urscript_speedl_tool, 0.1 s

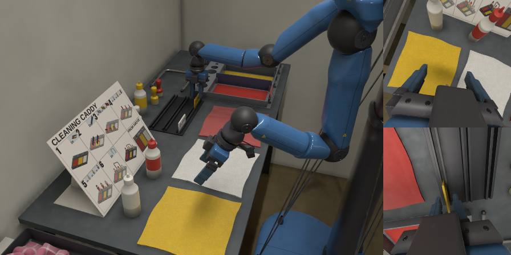R 25 823 1503, 0 100 0, -94 0 33, 28. L 33 729 854, -49 86 9, 19 0 98, 94. Base. Camera 1708, 0 56 83, 100 0 0

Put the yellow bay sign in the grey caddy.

speedl(in_tool([-0.005, 0.002, 0.015, 0.00, 0.00, 0.00]), a=5) # right
rq_move(176) # right
speedl(in_tool([0.000, 0.000, 0.000, 0.00, 0.00, 0.00]), a=5) # left
rq_move(0) # left
set_base([0.000, 0.000, 0.00])
